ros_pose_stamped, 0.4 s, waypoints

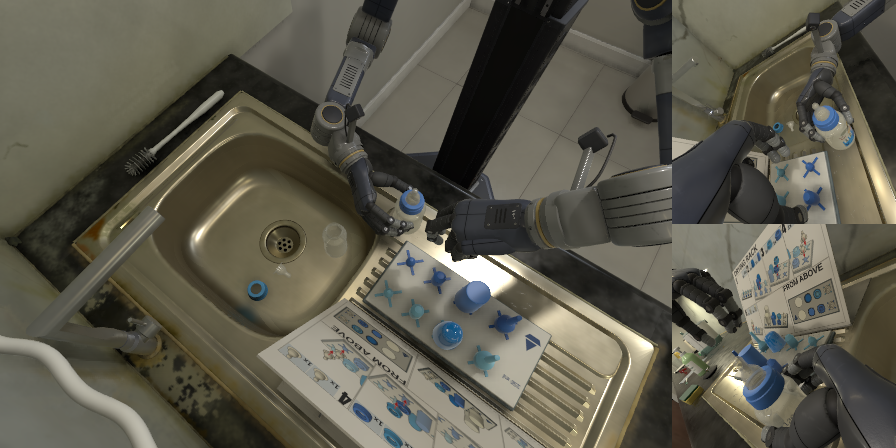R 443 81 210, -36 90 -26, 93 37 0, 48, tips 15 14 124, 21 77 126, 4 77 125, -12 78 121, -27 73 109. L 477 192 309, 0 -1 -100, -42 91 -1, 58, tips 15 -10 124, 23 -83 125, 6 -83 125, -10 -40 66, -21 -39 59. Base. Camera 748 197 835, -28 -30 -91, -66 75 -4
right_pose: {position: {x: 0.4428, y: 0.0809, z: 0.2104}, orientation: {x: -0.445, y: -0.658, z: -0.342, w: 0.503}}
right_gripper: {position: 0.0484}
right_thumb: {thumb_x: 0.0154, thumb_y: 0.0140, thumb_z: 0.1245}
right_index: {index_x: 0.0210, index_y: 0.0774, index_z: 0.1255}
right_middle: {middle_x: 0.0043, middle_y: 0.0774, middle_z: 0.1250}
right_ring: {ring_x: -0.0125, ring_y: 0.0779, ring_z: 0.1214}
right_little: {little_x: -0.0275, little_y: 0.0730, little_z: 0.1092}
left_pose: {position: {x: 0.4770, y: 0.1920, z: 0.3093}, orientation: {x: -0.213, y: 0.977, z: -0.005, w: 0.000}}
left_gripper: {position: 0.0576}
left_thumb: {thumb_x: 0.0153, thumb_y: -0.0105, thumb_z: 0.1244}
left_index: {index_x: 0.0234, index_y: -0.0829, index_z: 0.1249}
left_middle: {middle_x: 0.0060, middle_y: -0.0833, middle_z: 0.1251}
left_ring: {ring_x: -0.0100, ring_y: -0.0404, ring_z: 0.0657}
left_little: {little_x: -0.0214, little_y: -0.0392, little_z: 0.0595}
base: {forward: 0.0000, left: 0.0000, turn_left: 0.000}

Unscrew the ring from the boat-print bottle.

right_pose: {position: {x: 0.4428, y: 0.0809, z: 0.2103}, orientation: {x: -0.445, y: -0.657, z: -0.342, w: 0.503}}
right_gripper: {position: 0.0338}
right_thumb: {thumb_x: 0.0159, thumb_y: 0.0551, thumb_z: 0.1125}
right_index: {index_x: 0.0201, index_y: 0.0555, index_z: 0.1205}
right_middle: {middle_x: 0.0048, middle_y: 0.0638, middle_z: 0.1214}
right_ring: {ring_x: -0.0124, ring_y: 0.0727, ring_z: 0.1207}
right_little: {little_x: -0.0274, little_y: 0.0728, little_z: 0.1092}
left_pose: {position: {x: 0.4680, y: 0.1593, z: 0.3227}, orientation: {x: -0.092, y: 0.996, z: -0.001, w: 0.001}}
left_gripper: {position: 0.0577}
left_thumb: {thumb_x: 0.0154, thumb_y: -0.0105, thumb_z: 0.1244}
left_index: {index_x: 0.0234, index_y: -0.0831, index_z: 0.1249}
left_middle: {middle_x: 0.0060, middle_y: -0.0834, middle_z: 0.1251}
left_ring: {ring_x: -0.0101, ring_y: -0.0402, ring_z: 0.0651}
left_little: {little_x: -0.0211, little_y: -0.0392, little_z: 0.0595}
base: {forward: -0.0001, left: -0.0001, turn_left: 0.000}
